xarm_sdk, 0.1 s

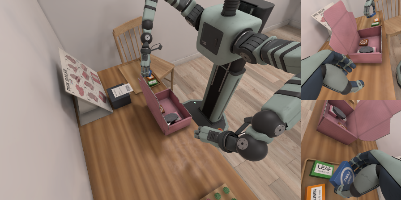R 440 -150 898, 0 0 -100, 59 81 -1, 49, tips 13 6 104, 17 68 105, 3 69 105, -11 67 102. L 431 391 972, -33 -27 -91, -63 78 0, 31, tips 13 -18 104, 18 -60 105, 3 -61 105, -10 -62 102. Base. Camera 724 565 1528, -24 -60 -76, -90 43 -6
right.set_servo_cartesian([440.1, -149.9, 898.1, -179.7, 0.0, 144.1])
right.set_gripper_position(519)
right.move_thumb(12.7, 6.3, 104.5)
right.move_index(17.4, 67.6, 105.2)
right.move_middle(3.1, 68.6, 105.1)
right.move_ring(-10.9, 67.2, 101.6)
left.set_servo_cartesian([431.0, 390.8, 972.2, -179.9, -25.0, -141.0])
left.set_gripper_position(323)
left.move_thumb(12.5, -17.6, 104.3)
left.move_index(17.6, -60.5, 105.3)
left.move_middle(3.3, -61.2, 105.1)
left.move_ring(-10.3, -61.9, 102.1)
base.move(0.0, 0.0, 0.0)

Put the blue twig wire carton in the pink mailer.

right.set_servo_cartesian([440.3, -96.7, 904.9, -179.9, 0.1, 152.3])
right.set_gripper_position(367)
right.move_thumb(13.0, 23.0, 102.8)
right.move_index(16.8, 57.4, 103.7)
right.move_middle(3.3, 63.9, 104.3)
right.move_ring(-10.8, 66.6, 101.5)
left.set_servo_cartesian([431.1, 391.2, 971.8, -179.9, -25.0, -141.0])
left.set_gripper_position(327)
left.move_thumb(12.6, -17.2, 104.5)
left.move_index(17.6, -60.7, 105.3)
left.move_middle(3.3, -61.3, 105.2)
left.move_ring(-10.3, -62.3, 102.1)
base.move(0.2, 0.0, 0.0)
